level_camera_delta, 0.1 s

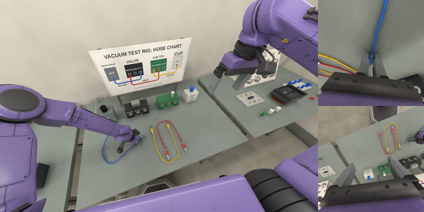R 241 262 304, 0 100 0, -98 0 -18, 94. L -133 678 277, 22 95 22, -73 1 68, 16. Base. Head -10 50. Camera 697, 0 77 64, 100 0 0

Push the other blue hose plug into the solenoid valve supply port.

R500500500 L501495502500500500484 B500500500 E500500
